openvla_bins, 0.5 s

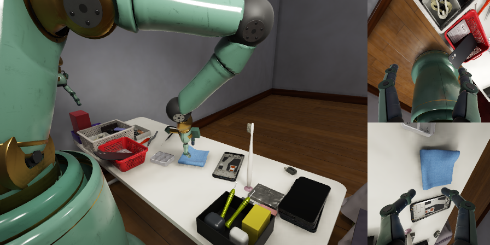R 23 84 644, 21 68 70, 27 -73 63, 36, tips 0 -24 96, 0 23 97. L -388 -60 654, 6 93 35, 100 -6 -2, 83, tips 0 50 96, 0 -49 97. Camera 383, -6 -93 -35

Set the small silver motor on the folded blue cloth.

152 124 133 124 146 140 39 128 134 127 128 119 126 128 128 128 128 128 128 255 128 128 128 128 128 128
